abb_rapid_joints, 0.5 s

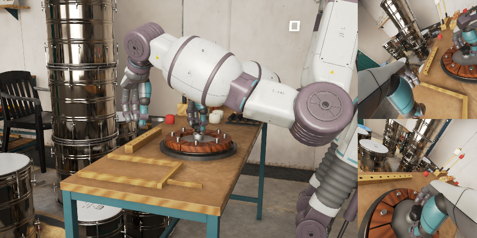R joints 19 -8 -47 106 -42 -115 81, 470 102 92, 0 0 -100, 62 -79 0, 63, tips 21 17 153, 33 100 154, 9 100 154. L joints 16 35 9 110 58 -83 -32, 571 386 165, 0 0 -100, -76 64 0, 57, tips 21 -19 153, 34 -96 155, 9 -97 155. Torso joints 540. Camera 103 1283 390, 34 -91 -22, -94 -35 1
T_ROB_R: MoveAbsJ [18.9,-7.6,-46.8,106.1,-42.1,-115.2,80.7], vmax, fine, tool0;
T_ROB_R: g_MoveTo 62.9;
T_ROB_R: Set_thumb [21.1,16.5,153.0];
T_ROB_R: Set_index [33.5,99.9,154.1];
T_ROB_R: Set_middle [8.8,99.8,153.9];
T_ROB_L: MoveAbsJ [15.7,34.8,8.8,110.0,58.0,-82.5,-32.3], vmax, fine, tool0;
T_ROB_L: g_MoveTo 56.5;
T_ROB_L: Set_thumb [21.4,-19.4,153.1];
T_ROB_L: Set_index [33.7,-96.2,154.7];
T_ROB_L: Set_middle [9.0,-96.6,154.6];
Set_torso [540.2];

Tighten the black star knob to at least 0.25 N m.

T_ROB_R: MoveAbsJ [23.2,3.5,-54.0,113.0,-28.1,-107.4,70.5], vmax, fine, tool0;
T_ROB_R: g_MoveTo 62.5;
T_ROB_R: Set_thumb [20.9,16.7,153.0];
T_ROB_R: Set_index [33.5,100.5,154.0];
T_ROB_R: Set_middle [8.8,99.5,153.9];
T_ROB_L: MoveAbsJ [15.7,34.8,8.9,110.0,58.0,-82.5,-32.3], vmax, fine, tool0;
T_ROB_L: Set_thumb [21.3,-18.7,153.1];
T_ROB_L: Set_index [33.7,-96.1,154.7];
T_ROB_L: Set_middle [8.9,-96.7,154.6];
